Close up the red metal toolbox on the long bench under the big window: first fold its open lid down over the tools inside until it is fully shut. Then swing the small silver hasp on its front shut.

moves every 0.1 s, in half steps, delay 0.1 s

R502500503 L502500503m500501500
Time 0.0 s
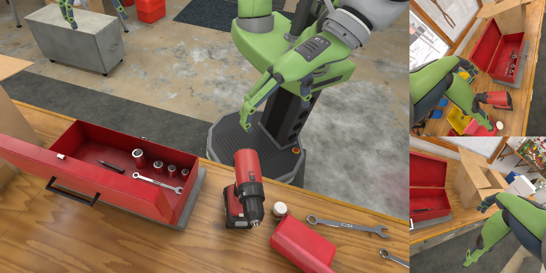C549 R429578422501600500410501456118t515472641i523610644m506610644e507503512 L537577333500600500590500544118t515527641i523390644m506390644e621489409

L483500503498496501500t500495502i500506500m500506500
L455502504496492505500t500489502i500512500m500512500
L419504506493486507500t500489502i500512500m500512500
R499500503 L391506507489480509500t500492503i500512500m500512500
L373504509488478510500t500490500i500512500m500512500
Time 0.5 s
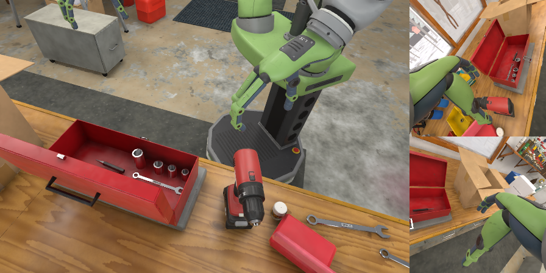C549 R429578422501600500410501456118t515472641i523610644m506610644e507503512 L529577333498600498587503549100t515517643i523402644m506402644e619490408

L368502508489476512500i500512500m500512500
L368500508489476512500t500495498i500512500m500512500
L368502508488476515500t500495500i500505500m500505500
L368506508487476513500t500493499i500505500m500505500
L367510506487476513500t500491499i500504500m500504500
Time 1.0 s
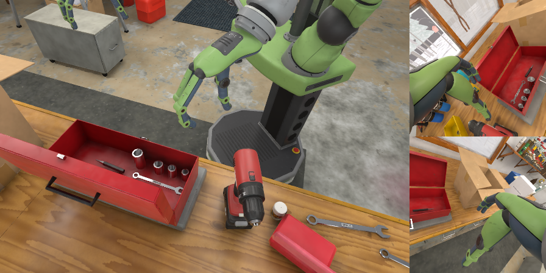C549 R429578422501600500410501456118t515472641i523610644m506610644e507503512 L501578334492599489577513562076t515508645i523418644m506418644e606492400

L366512502487476513500t500493500
L367512499487474513500t500496500
L369512495487474513500t500495501
L367514492487474513500i500503500m500501500
L367518484487474513500i500500499m501500500
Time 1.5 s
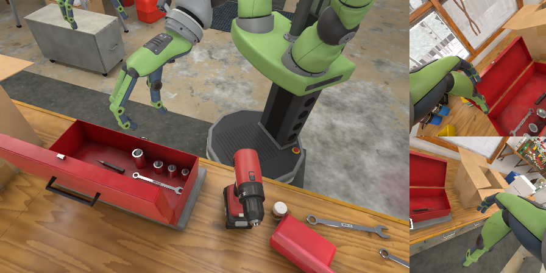C549 R429578422501600500410501456118t515472641i523610644m506610644e507503512 L473581333486597479564525573061t515498645i523422644m506422644e583497397

L370522481487474513500i500499500m501500500
L374526473487474513500m500499500
L380534460486474511500m499500500
L393540447486478511500
L418542441489482509500
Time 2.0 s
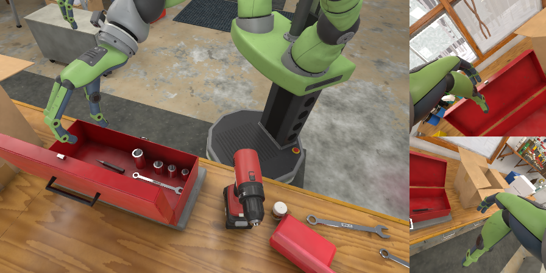C549 R429578422501600500410501456118t515472641i523610644m506610644e507503512 L448585328483594469549535580060t515497646i523421644m506422644e556510398

L449534445493488507500
L477520463
L494508483
hold
hold
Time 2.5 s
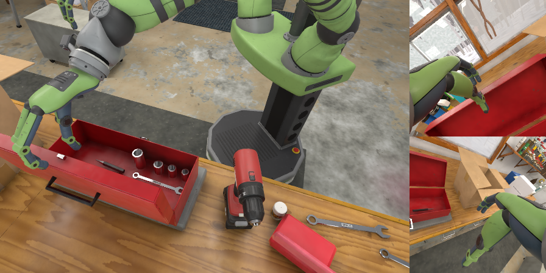C549 R429578422501600500410501456118t515472641i523610644m506610644e507503512 L436591318482591464540540582060t515497646i523421644m506422644e542523396

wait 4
L504498502
hold
hold
hold
L497516492
L493534485
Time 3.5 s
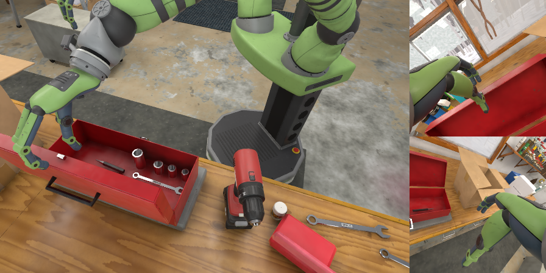C549 R429578422501600500410501456118t515472641i523610644m506610644e507503512 L437591318482591463540541582060t515497646i523421644m506422644e543522396

L492550484
L495556492
L503550508
L509544525498500501500
L513526539495500503500e498486520
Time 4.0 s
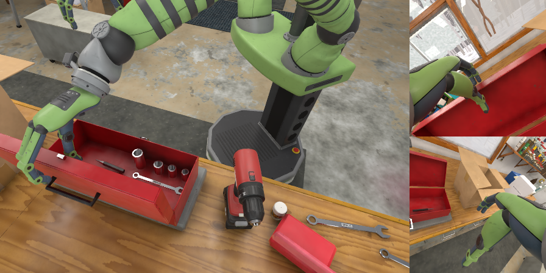C549 R429578422501600500410501456118t515472641i523610644m506610644e507503512 L435598315482591463540541582060t515497646i523421644m506422644e539527395

L517510549489500505500
L520498554484500508500
L522494562479500508500
L525498569476500510500i500503500
L528502575472500513500
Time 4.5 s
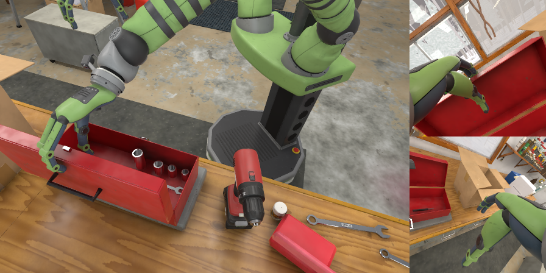C549 R429578422501600500410501456118t515472641i523610644m506610644e507503512 L438602324479587456538549579061t515497646i523420644m506422644e540522402

L530510578471500514500
L530514581470500516500
L530520581470500516500i500503499
L527526577469500515500
L527530568469500515500
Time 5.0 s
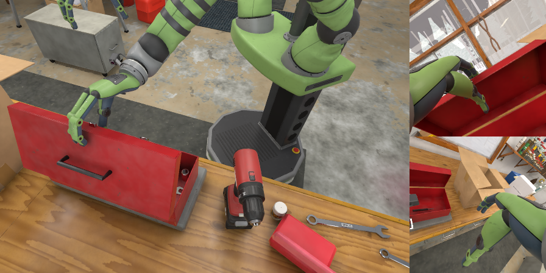C549 R429578422501600500410501456118t515472641i523610644m506610644e507503512 L443603339470574440533567567060t515497646i523422644m506422644e539517412

L524532561469500515500i500499500
L522532554469498515500
L522532550471498514500
L523536552471498514500
L525540555471500514500
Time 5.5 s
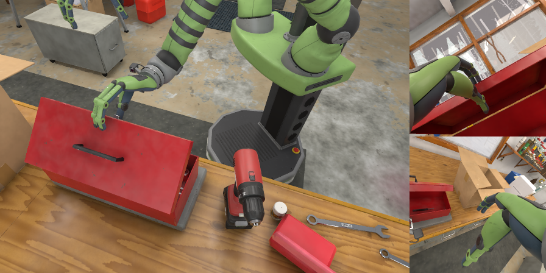C549 R429578422501600500410501456118t515472641i523610644m506610644e507503512 L448609351464556425524583550060t515497645i523423643m506422644e530523419

L527546558471500514500
L525548558474500512500
L520548551480500510500
L517546541487500506500t499499500
L513542528
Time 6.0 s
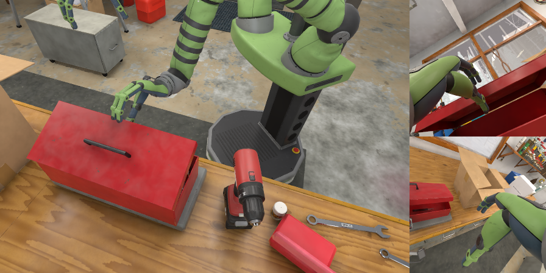C549 R429578423501600500410501456118t515472641i523610644m506610644e507503512 L452617362459537417517593533060t515497645i523423643m506422644e521536427

L509536518
L505524508t500498500
hold
hold
hold
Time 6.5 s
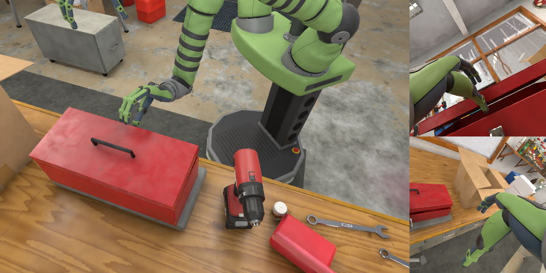C549 R429578423501600500410501456118t515472641i523610644m506610644e507503512 L454623366459534415516594530060t515497645i523423643m506422644e517542429

L502506506
L503514512
L501518513
L501516509
L500514504
L501510502
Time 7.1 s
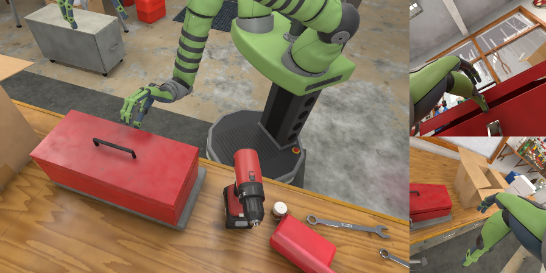C549 R429578423501600500410501456118t515472641i523610644m506610644e507503512 L454626367459534415516594531059t515496645i523423643m506422644e516544430

L501508502
L502504499t501499500
L502504499
L502504499
L502504499
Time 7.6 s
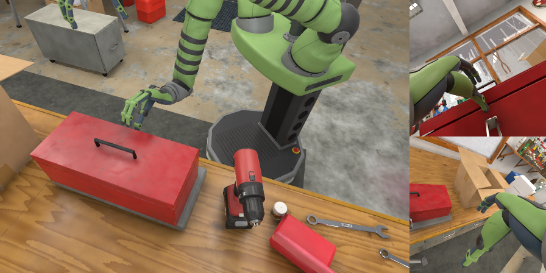C549 R429578423501600500410501456118t515472641i523610644m506610644e507503512 L454628367459534415516594531059t515496645i523423643m506422644e515546430

L500506500
L500506500t500499500
L500506500
Lt499500500
L502506499
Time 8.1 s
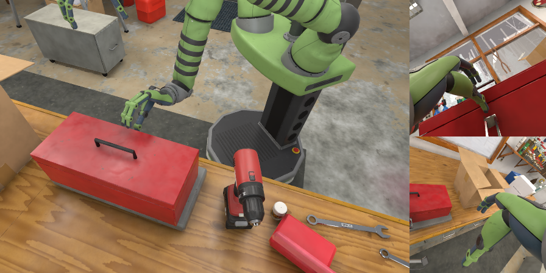C549 R429578423501600500410501456118t515472641i523610644m506610644e507503512 L454629367459534415516594531059t515496645i523423643m506422644e515547430

Lt500501500
L503506501
L504506507
L507508515503500501500
L512500535511500495500
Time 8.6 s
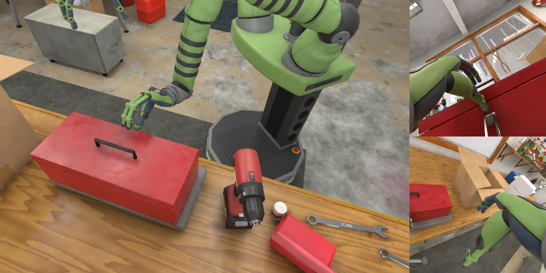C549 R429578423501600500410501456118t515472641i523610644m506610644e507503512 L454630367459534415516594530060t515497645i523423643m506422644e515548430

L518490550521500492500
L520482558526500486500
L520482554526500486500
L514488536
L507494519510500496500
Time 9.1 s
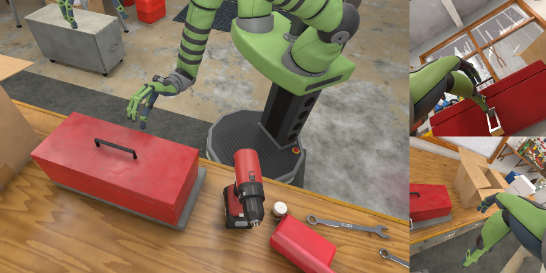C549 R429578423501600500410501456118t515472641i523610644m506610644e507503512 L456629375461545420520589540060t515497645i523423643m506422644e519538431

hold
L501500502
hold
hold
Lt505497501i500495501m500499500
Lt538478499i501478501m500487503
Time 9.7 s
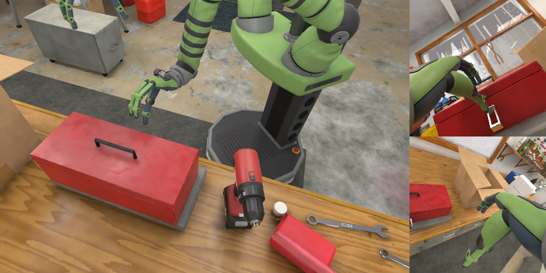C549 R429578423501600500410501456118t515472641i523610644m506610644e507503512 L457629379462551423523586546060t515497645i523423643m506422644e520535431

Lt563445483i502452494m500453503
Lt558419461i503435479m499422487
Lt518410445i502443471m498425473
Lt493437456i501471481
Lt477465477i500488489m499484486
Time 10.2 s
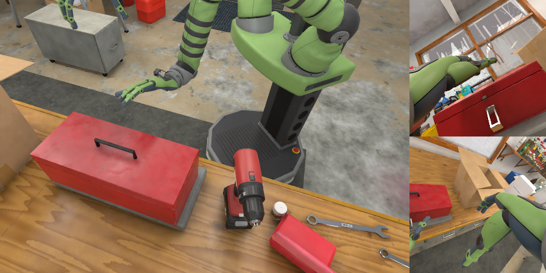C549 R429578423501600500410501456118t515472641i523610644m506610644e507503512 L457629379462551423523586546050t587414609i526353626m505344635e520535431

Li501493493m500495494
Lt489494498m500497497
L507508512505500497500
L518524532512502493500
L527546558520504487500
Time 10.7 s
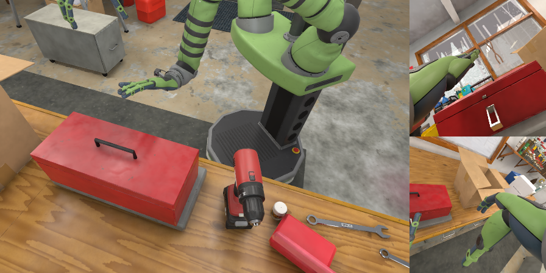C549 R429578423501600500410501456118t515472641i523610644m506610644e507503512 L458629380463552423523585547031t562378585i527338612m504326619e520535431

L535564577530506484500
L541576588535506480500
L543582591540506477500
L547588589542508476500
L545590583543508475500
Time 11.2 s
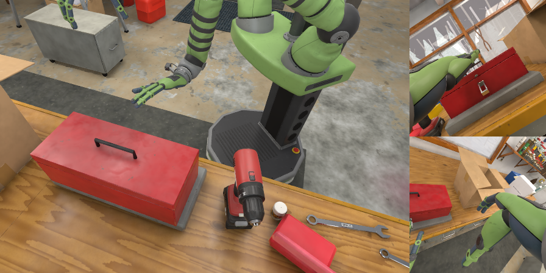C549 R429578423501600500410501456118t515472641i523610644m506610644e507503512 L465644397468572439535569563031t562378585i527337612m504326619e521533432

L542592570543508475500
L535592559543508475500e497512473
L527590535540508477500
L514582508535506480500
L502564477526504486500
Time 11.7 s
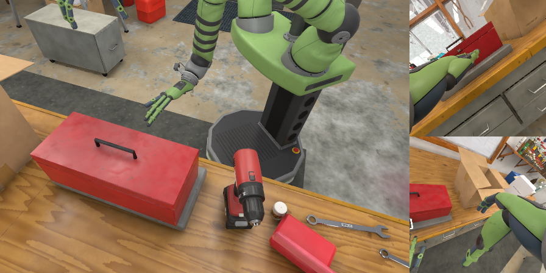C549 R429578423501600500410501456118t515472641i523610644m506610644e507503512 L473665411479591465549541577031t562378585i527337612m504326619e521535428

L489544457
L484522449
L482508450
L487494461
L494480475
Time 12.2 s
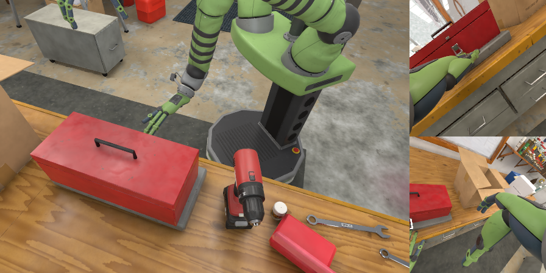C549 R429578423501600500410501456118t515472641i523610644m506610644e507503512 L471672404483595474552531580031t562378585i527337612m504326619e521539419

L501468494
L506458510
L508452516
L507446515498500501500m499496496
L504442507
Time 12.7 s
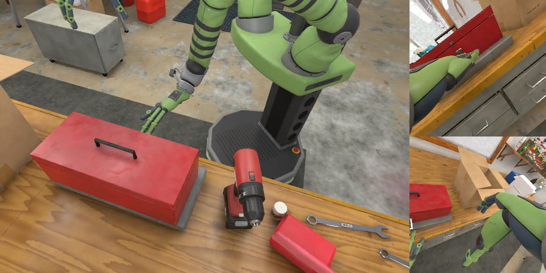C549 R429578423501600500410501456118t515472641i523610644m506610644e507503512 L471666403484595475552530580028t562378585i527337612m505333626e524534417

L498440497m498494494
L497446492m499497496
L495450484m499497496e529462498
L494456480m500496495
L492464476m500497496
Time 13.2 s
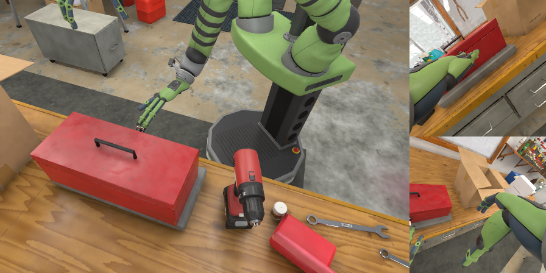C549 R429578422501600500410501456118t515472641i523610644m506610644e507503512 L471655402483595474552531580031t562378585i527337612m504327620e530525417

L493472478m500498497
L494480480m500498497
L498486485m500498497
Lm500498497
hold
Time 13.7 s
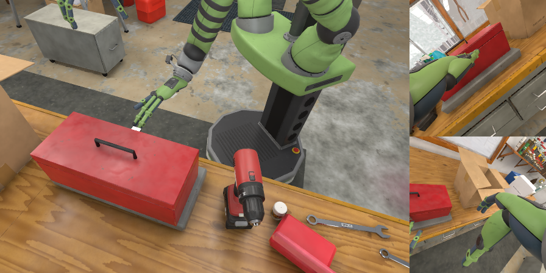C549 R429578423501600500410501456118t515472641i523610644m506610644e507503512 L469650397484595475552530580030t562378585i527337612m504328621e534521415

Lm500497496
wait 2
L503506505m499495495
L506514513
L512520530m499495495
L519516552m499495495
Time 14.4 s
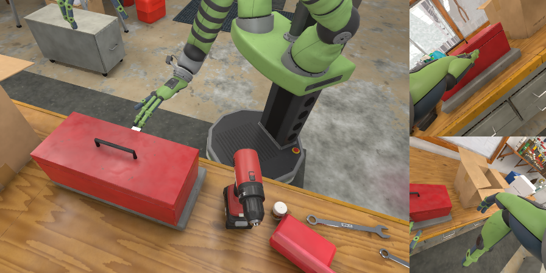C549 R429578422501600500410501456118t515472641i523610644m506610644e507503512 L470651398483595474552531580031t562378585i527337612m504326618e534521415

L528502582m500499499
L535482604m500501502
L540456612m500503503
L539438608
L534430587
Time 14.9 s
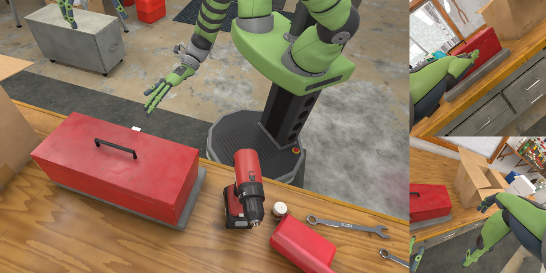C549 R429578423501600500410501456118t515472641i523610644m506610644e507503512 L475648416483595474552531579031t562378585i527337612m504326618e533520423

L525436567
L516456540
hold
hold
hold
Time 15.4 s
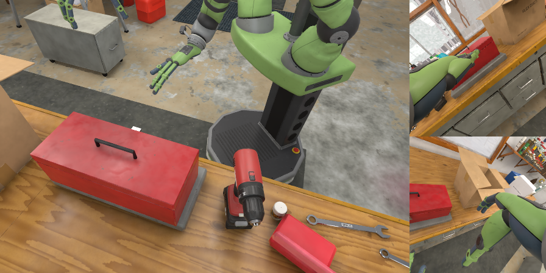C549 R429578423501600500410501456118t515472641i523610644m506610644e507503512 L479638427483595474552531579031t562378585i527337612m504326618e539511429

hold
hold
hold
L500502500
hold
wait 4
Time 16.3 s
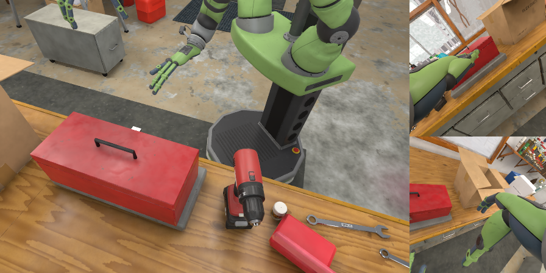C549 R429578423501600500410501456118t515472641i523610644m506610644e507503512 L479638427483595474552531579031t562378585i527337612m504326618e539511429

hold
hold
hold
hold
hold
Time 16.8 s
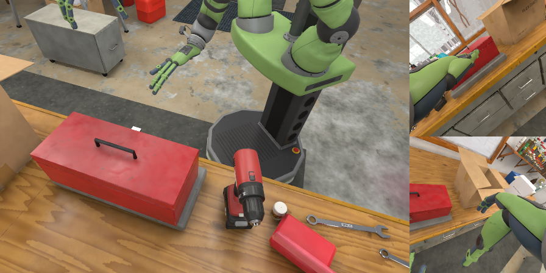C549 R429578423501600500410501456118t515472641i523610644m506610644e507503512 L479638427483595474552531579031t562378585i527337612m504326618e539511429

done
